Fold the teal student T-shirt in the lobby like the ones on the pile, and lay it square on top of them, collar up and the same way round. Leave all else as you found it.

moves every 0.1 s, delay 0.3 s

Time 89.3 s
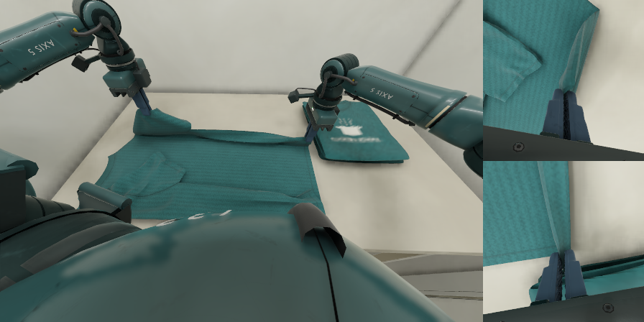C552 R556596349500600500502500600006e595539284 L428573351499600500503500600003e380533294 E520552

R500503492 L500512474
R499504493 L500514476499501500500
R500504494 L499516479
R500505495 L499518481
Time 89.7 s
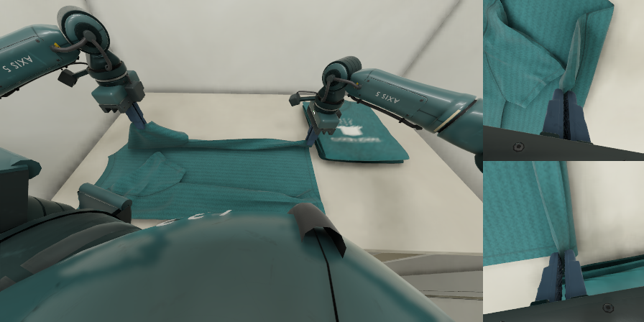C552 R556597346500600500502500600006e598539283 L428577339499600500502500600003e376535285 E520552

R500506495 L500519483
R500507496 L500521486
R500507497 L499522490
R500506498 L499522493
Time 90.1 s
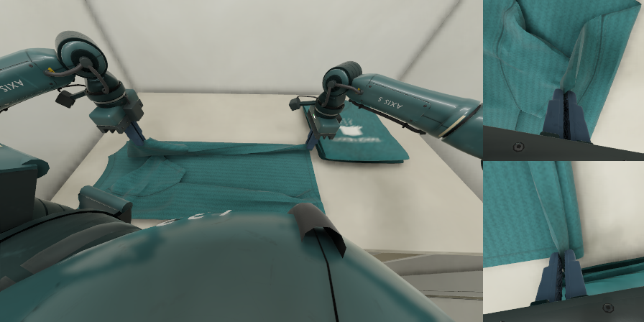C552 R556598343500600500502500600006e599540282 L428583331499600500503500600003e374536280 E520552

R500506498e501501498 L500520494e499504495
R500505499e500502500 L500516497
R500503500 L500511499
hold
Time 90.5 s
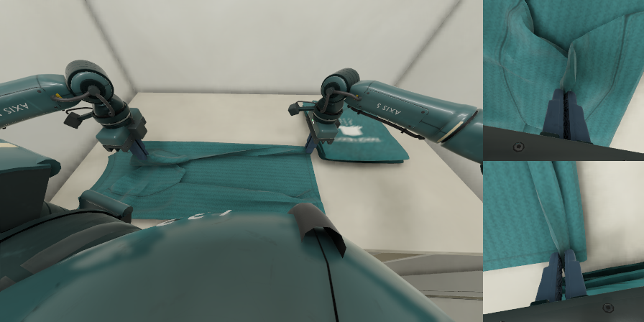C552 R556602342500600500502500600006e600542281 L428594326499600499503501600003e373537275 E520552

R500500500 L500501500
hold
hold
R500500499 L500501498
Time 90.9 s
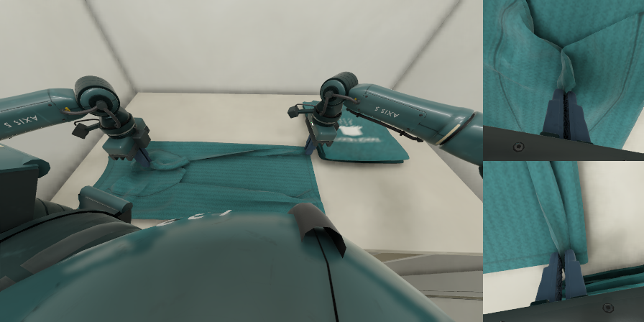C552 R556603342500600500502500600006e600542281 L428598325499600499503501600003e373538275 E520552

R500500498 L501502495500499499500
R500500497 L501503493
R500500496 L500503492
R500500496 L500504492
R500500496 L501504491
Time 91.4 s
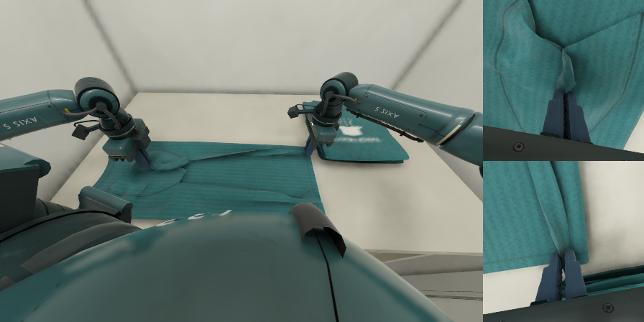C552 R556603341500600500502500600006e601542281 L428598324500600500503500600003e372538273 E520552

R500500497500501499500 L501503493500500499500
R500500497 L500502495
R500500498500500500500 L500501497
hold
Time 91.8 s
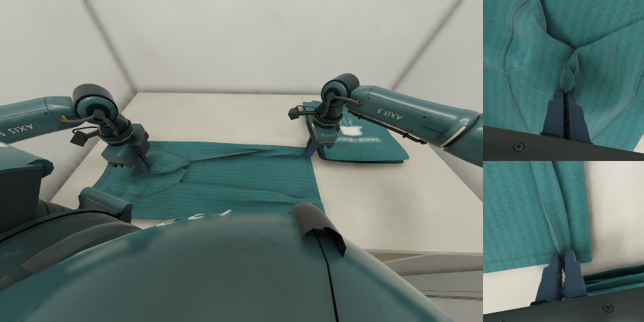C552 R556603339500600500503500600006e602542280 L428600320500600499503501600003e372538271 E520552

hold
hold
hold
hold
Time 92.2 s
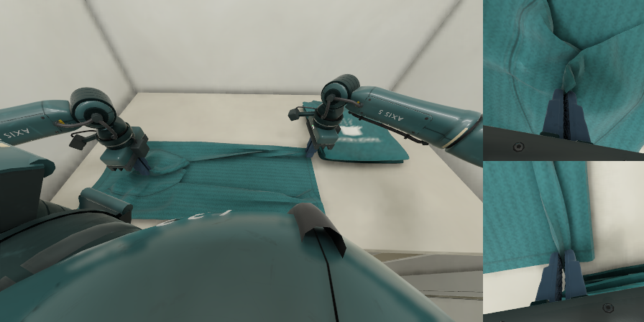C552 R556603339500600500503500600006e602542280 L428600319501600500503500600003e372538270 E520552

R500499499500500500509 L500500499500500500511
R500499498500500500524 L500500498500500500527
R500499497 L499500496
R499499496501500500520 L499501496500500501522
R499499495 L500501495
R500499496 L500500495
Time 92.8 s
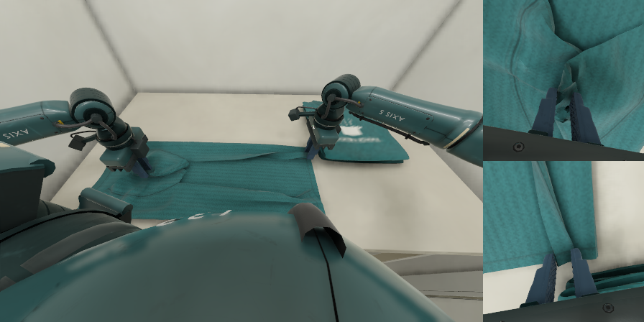C552 R556603338500600500503500600029e602542279 L428600318501600500503500600027e371538269 E520552

R500499496 L500500496
R500499497 L500500497
hold
hold
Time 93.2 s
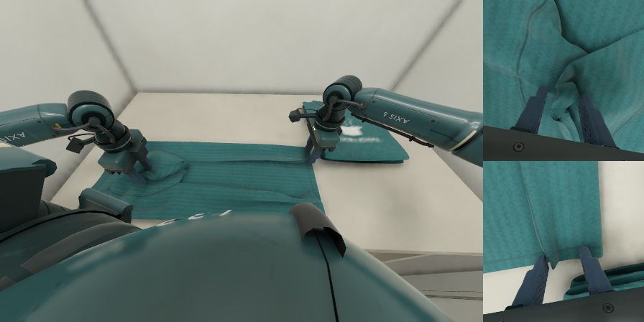C552 R556602336500600501503499600040e604542278 L428600316500600500503500600040e371538268 E520552

hold
hold
hold
hold
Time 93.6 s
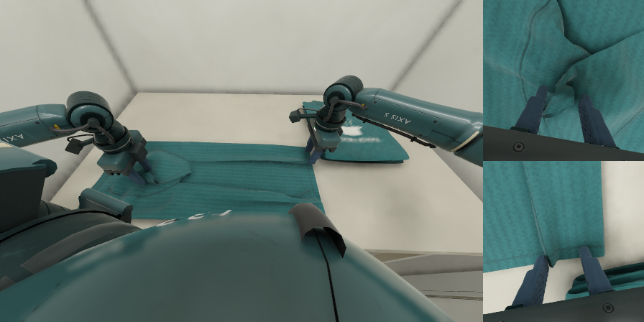C552 R556602336500600501503499600040e604542278 L428600316500600500503500600040e371538267 E520552

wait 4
R500501497 L500502500499500500500
R499502493 L500504499498500500500
R500502490 L500506497496500500500
R500502488 L500507495494500500500
R500503487 L500505494493500500500
R499502486499500500500 L499502492493500501500
